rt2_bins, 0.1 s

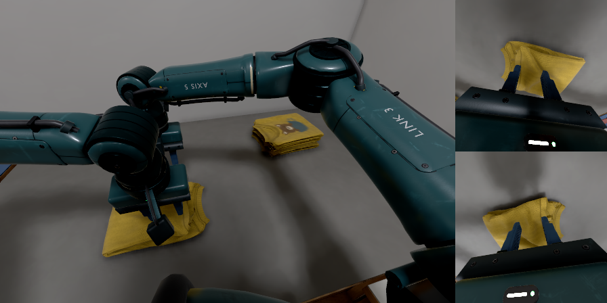R 468 51 870, 0 1 -100, 0 -100 -1, 43. L 345 48 870, 20 0 -98, 0 100 0, 42. Base. Head -14 39. Camera 112 -21 1194, 75 -19 -63, -25 -97 0

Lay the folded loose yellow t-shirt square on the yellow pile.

0 128 122 127 128 128 128 156 128 122 127 128 128 128 157 128 128 128 128 128
